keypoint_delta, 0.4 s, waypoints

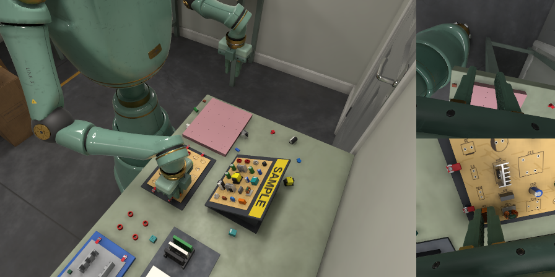R -80 757 391, 2 100 -1, 51 0 86, 7. L 102 678 862, 0 100 0, 86 0 -51, 30. Base. Camera 1585, 1 79 62, 100 -1 0

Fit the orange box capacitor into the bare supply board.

R500500500496501495502501505 L500500500 B500500500
